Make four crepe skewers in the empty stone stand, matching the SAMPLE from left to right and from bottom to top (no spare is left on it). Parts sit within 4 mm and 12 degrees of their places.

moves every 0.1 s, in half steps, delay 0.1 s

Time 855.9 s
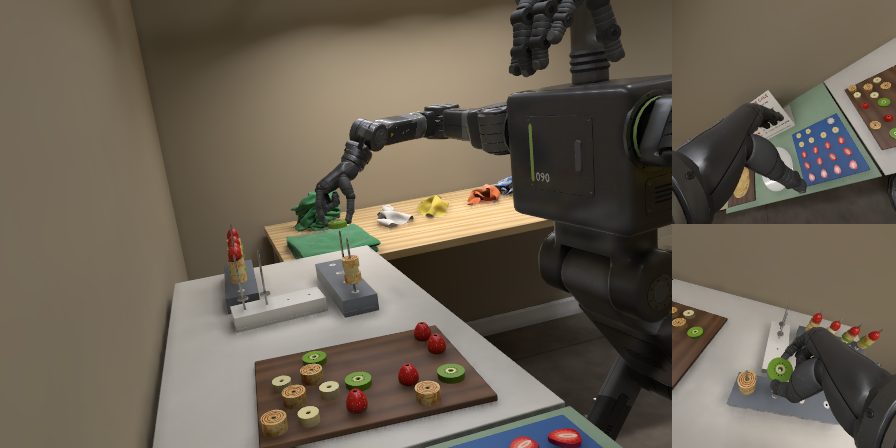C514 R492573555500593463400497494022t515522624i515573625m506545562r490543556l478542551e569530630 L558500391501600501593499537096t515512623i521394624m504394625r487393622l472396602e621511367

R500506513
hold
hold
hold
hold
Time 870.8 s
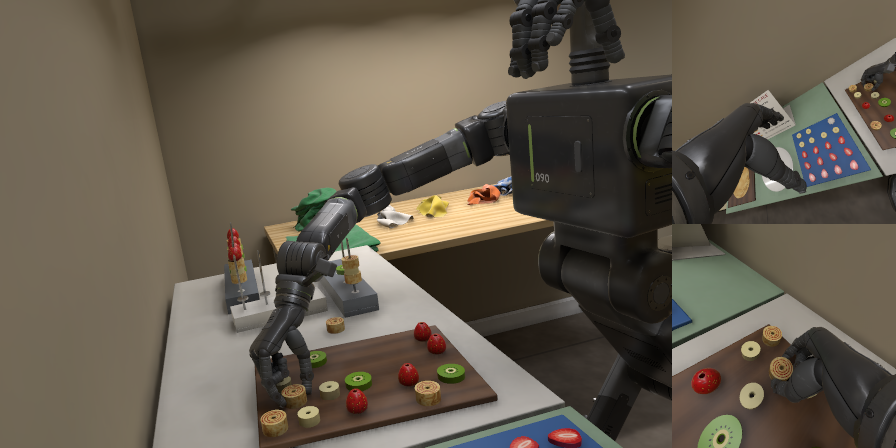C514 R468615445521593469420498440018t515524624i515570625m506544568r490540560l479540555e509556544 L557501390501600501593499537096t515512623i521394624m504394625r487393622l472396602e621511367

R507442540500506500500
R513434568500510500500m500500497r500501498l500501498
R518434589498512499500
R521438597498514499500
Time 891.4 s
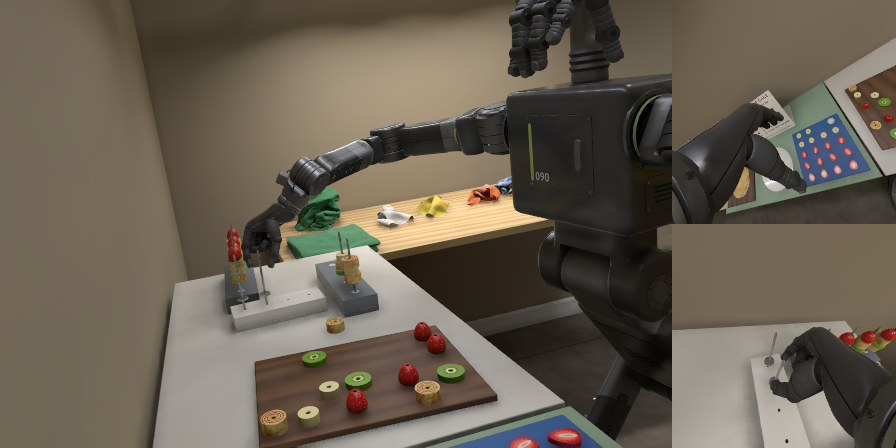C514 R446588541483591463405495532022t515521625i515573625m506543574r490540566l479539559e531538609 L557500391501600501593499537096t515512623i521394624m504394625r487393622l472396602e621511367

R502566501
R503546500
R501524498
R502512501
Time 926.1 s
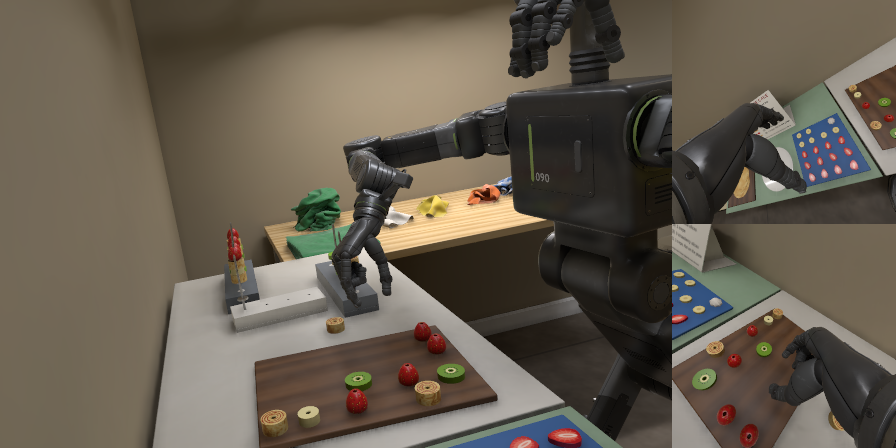C514 R505590473519593468416499445031t515515624i515578625m506544575r490540566l479539560e512542583 L557501390501600501593499537096t515512623i521394624m504394625r487393622l472396602e621511367

R533532407499476502500
R535534408500476500500e482518411
R535534408498476499500e489518409
R533532417497478500500e496518416
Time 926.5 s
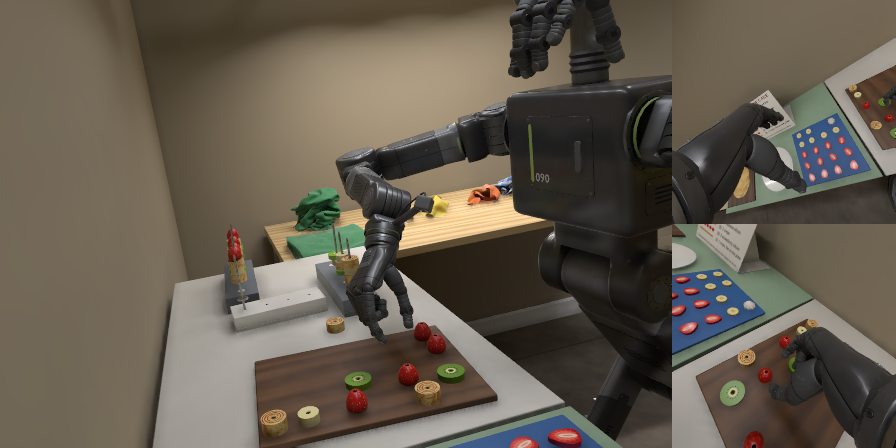C514 R513598452525593473428499431031t515515624i515578625m506544575r490540566l479539560e507548563 L557501390501600501593499537096t515512623i521394624m504394625r487393622l472396602e621511368

R531528430499482502500
R525522448499486502500
R517514465497490500500
R510506480
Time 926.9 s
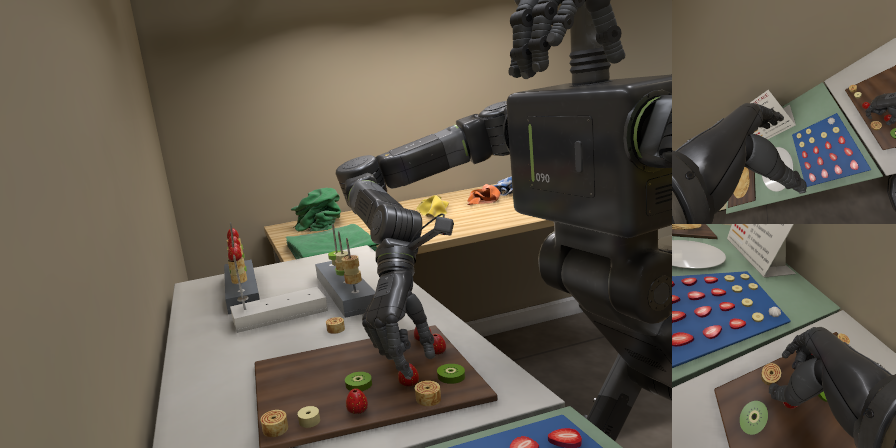C514 R519604438528593476437498422031t515515624i515578625m506544575r490540566l479539560e507551547 L557501390501600501593499537096t515512623i521394624m504394625r487393622l472396602e621511367

R505500494500498500500
hold
hold
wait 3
R502498507
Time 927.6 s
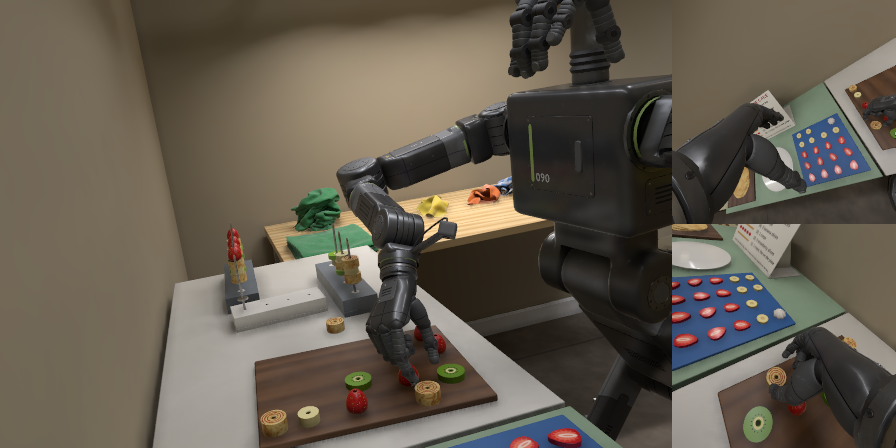C514 R519605436528593476439498421031t515515624i515578625m506544575r490540566l479539560e507551544 L557501390501600501593499537096t515512623i521394624m504394625r487393622l472396602e621511368

R504498508
hold
hold
R500500503
R500512503
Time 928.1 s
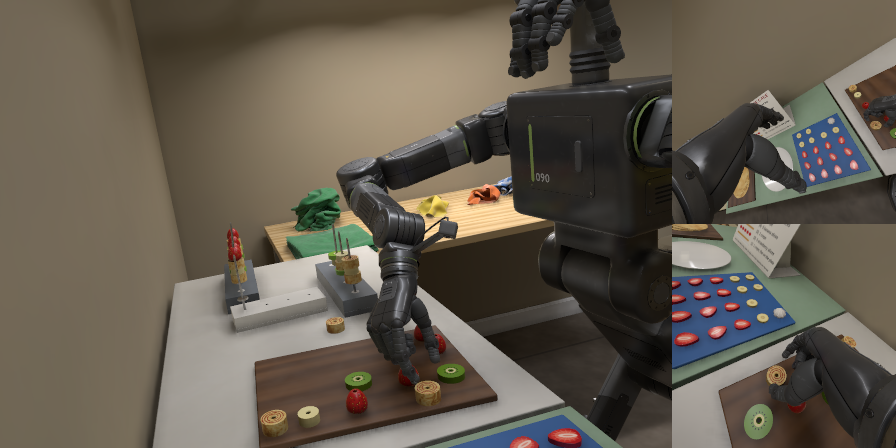C514 R520605437528593476439498421031t515515624i515578625m506544575r490540566l479539560e507551545 L557501390501600501593499537096t515512623i521394624m504394625r487393622l472396602e621511368

R502526504
R503534502
R503536502
R502526504
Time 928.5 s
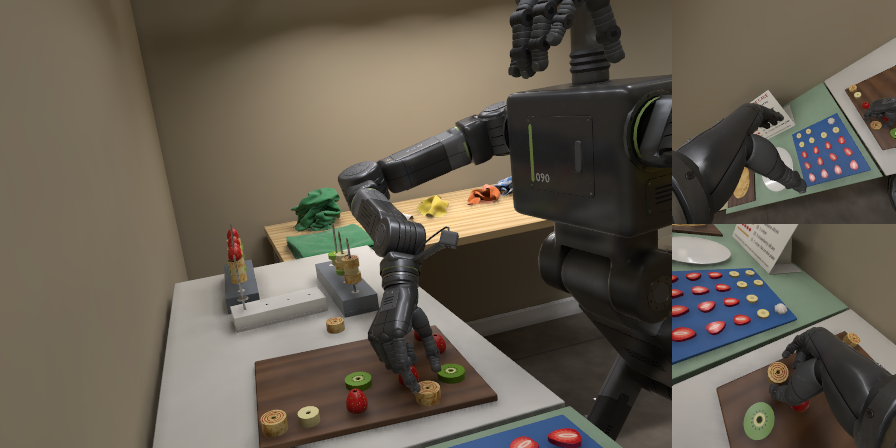C514 R520609437528593476439498421031t515515624i515578625m506544575r490540566l479539560e508554545 L557501390501600501593499537096t515512623i521394624m504394625r487393622l472396602e621511368

R500516503t500503500i500497500
R500508503t500509500i500492500
Rt500512500i500488500
Rt500502500i500498500
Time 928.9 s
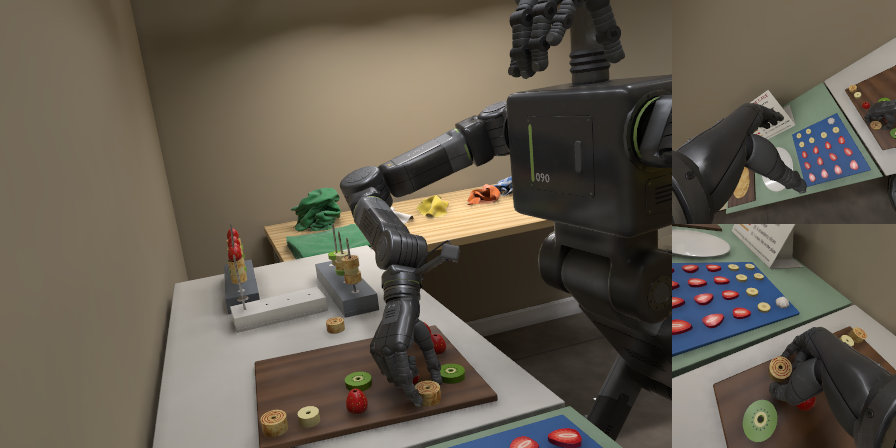C514 R520615437528593476439498421026t515519624i515575625m506544575r490540566l479539560e509557544 L557501390501600501593499537096t515512623i521394624m504394625r487393622l472396602e621511368

Rt501505499i501495499m500500498r500500498l500500498
Rt501509498i501491498m500500497r500500497l501500497
Rt501510498i501490498m500500497r500500497
Rt501511498i501488498m500500497r500500497l501501497
Rm500500497r500500497
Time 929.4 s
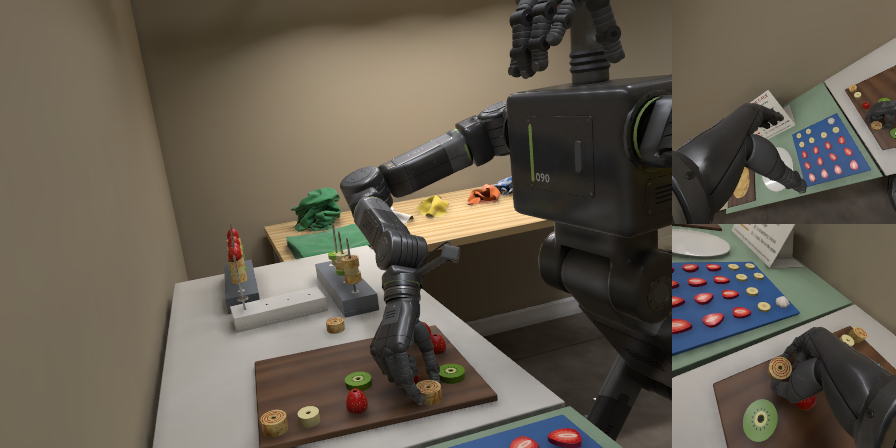C514 R520615437528593476439498421020t515523624i515571625m506544572r490540563l479539557e509557545 L557501390501600501593499537096t515512623i521394624m504394625r487393622l472396602e621511368

R500494503t500508499i500492499m500500497r500500497l500500498
R500476507500502500500t500505499i500496499m500500497r500500497l500500498
R495452516500504500500m500500497r500501498
R485434539500510500500l500501499
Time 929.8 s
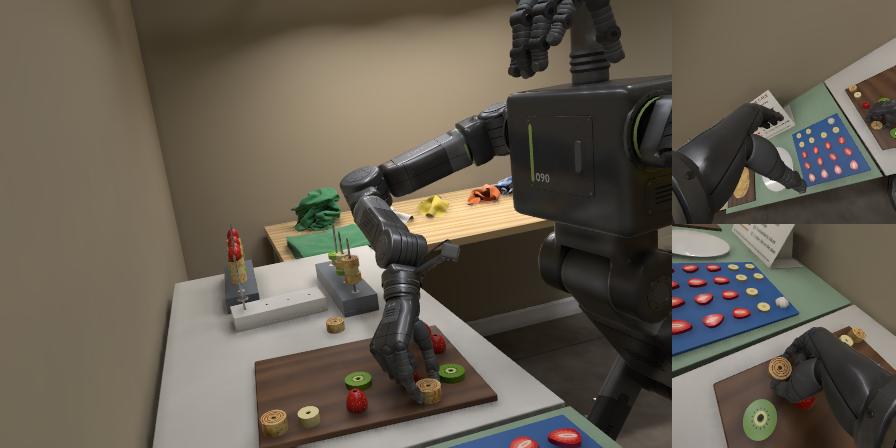C514 R520613437528593476438498421020t515523624i515571626m506544568r490540560l479540554e509556545 L557501390501600501593499537096t515512623i521394624m504394625r487393622l472396602e621511368

R474428563500516500500r499502500
R468432578500520500500i501494499
R468438588500522500500t500507499i501493499
R468446591500522500500t500508499i501492499m500500499r500500499l500500499
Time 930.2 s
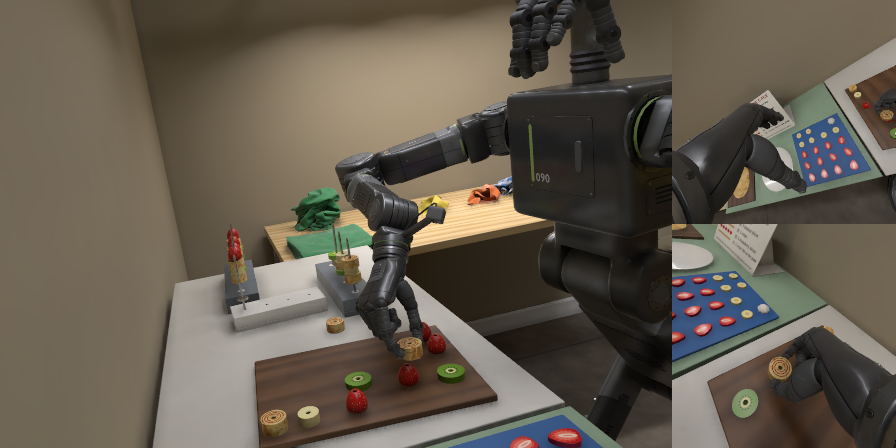C514 R515599449525593473430498429020t515523624i515571625m506544566r490542559l478541553e507549557 L557501390501600501593499537096t515512623i521394624m504394625r487393622l472396602e621511368

R468450594500522500500t500509498i501491498m500501498r500501498l500501498
R469454597501524498500t500510498i501490498m500501498r500501498
R470458598501524498500t501511498i502489498m500501498r500501498
R471460601500524500500
